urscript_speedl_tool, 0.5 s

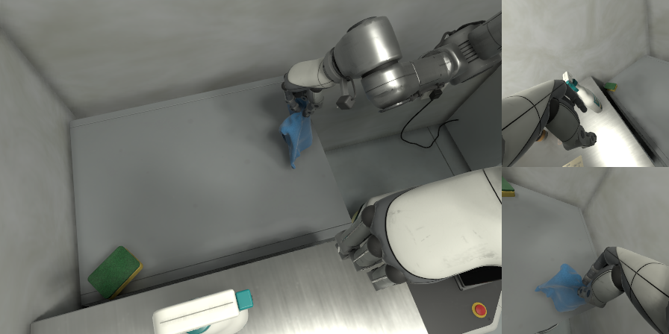R 116 648 428, 13 99 -5, -89 14 44, 0, tips 17 43 133, 18 59 134, 7 49 68, -11 47 60. L 132 352 75, 1 100 0, 97 -1 25, 28, tips 13 -20 134, 17 -82 136, 7 -47 80, -11 -44 71. Camera 1504, 0 91 41, 100 -1 0

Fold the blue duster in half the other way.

speedl(in_tool([-0.070, -0.040, -0.009, 0.18, -0.12, -0.64]), a=5) # right
rq_move(255) # right
set_thumb([0.000, 0.002, 0.000]) # right
set_index([0.000, 0.000, 0.000]) # right
set_middle([0.000, 0.000, 0.000]) # right
set_ring([0.000, 0.000, 0.000]) # right
speedl(in_tool([0.001, 0.000, 0.000, 0.00, 0.00, 0.00]), a=5) # left
rq_move(185) # left
set_thumb([0.000, 0.000, 0.000]) # left
set_index([0.000, 0.000, 0.000]) # left
set_middle([0.000, 0.000, 0.000]) # left
set_ring([0.000, 0.000, 0.000]) # left
